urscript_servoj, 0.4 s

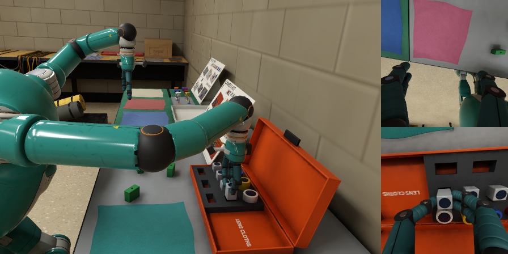R joints 111 51 -65 63 86 -97 -46, 655 -203 70, 0 -1 -100, 13 99 -1, 25, tips 0 -21 145, 12 21 146, -12 21 146. L joints 129 102 -69 118 -63 105 -41, 401 328 231, -1 0 -100, 0 -100 0, 126, tips 0 75 145, 12 -74 147, -12 -74 147. Torso joints 334. Base. Camera 314 -893 518, 27 90 -34, 96 -27 5
servoj([1.9399, 0.8952, -1.1278, 1.1018, 1.5023, -1.6856, -0.8030]) # right
rq_move(205) # right
set_thumb([0.000, -0.021, 0.145]) # right
set_index([0.012, 0.021, 0.146]) # right
set_middle([-0.012, 0.021, 0.146]) # right
servoj([2.2456, 1.7883, -1.2019, 2.0596, -1.0970, 1.8399, -0.7110]) # left
rq_move(0) # left
set_thumb([0.000, 0.075, 0.145]) # left
set_index([0.012, -0.074, 0.147]) # left
set_middle([-0.012, -0.074, 0.147]) # left
set_torso([0.334])
set_base([0.000, 0.000, 0.0000])

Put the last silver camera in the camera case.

servoj([1.9265, 0.8931, -1.1283, 1.1045, 1.4960, -1.6734, -0.8025]) # right
rq_move(234) # right
set_thumb([0.000, -0.014, 0.143]) # right
set_index([0.012, 0.016, 0.145]) # right
set_middle([-0.012, 0.015, 0.145]) # right
